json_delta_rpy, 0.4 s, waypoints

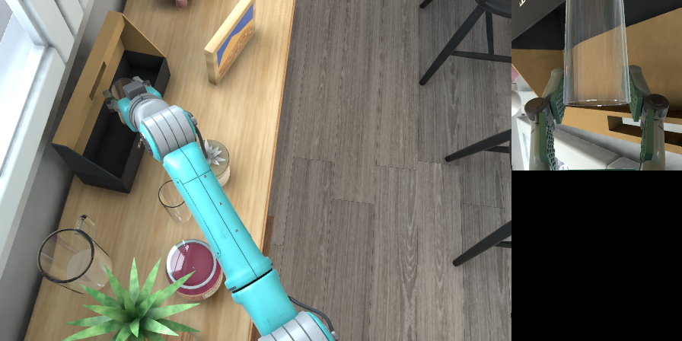R 1048 630 127, 61 59 -54, -65 75 9, 51. Camera 565 311 960, 39 4 -92, 13 -99 1

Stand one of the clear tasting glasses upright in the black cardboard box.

{"arm": {"position": {"x": 0.5, "y": 9.2, "z": -17.4}, "rotation": {"roll": -7.1, "pitch": 0.6, "yaw": -0.1}, "grip": 0.45}}
